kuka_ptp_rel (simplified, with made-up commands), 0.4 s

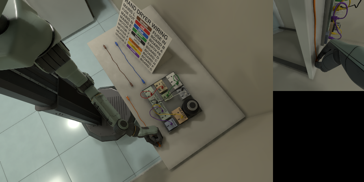R joints 54 -10 102 49 -43 -126, 456 -351 895, 41 -75 -53, 88 48 0, 0, tips 18 45 148, 21 69 151, 8 52 84, -13 48 74. Torso joints 750. Base. Camera 416 -348 2045, -5 28 -96, 99 -9 -8

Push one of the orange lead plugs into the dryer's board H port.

PTP_REL {A1 0.17, A2 -0.67, A3 3.83, A4 -2.87, A5 -1.75, A6 4.57}
GRIP(0.4)
SET_middle({middle_x 0.0, middle_y 0.1, middle_z -4.6})
SET_ring({ring_x 0.0, ring_y 1.2, ring_z -4.3})
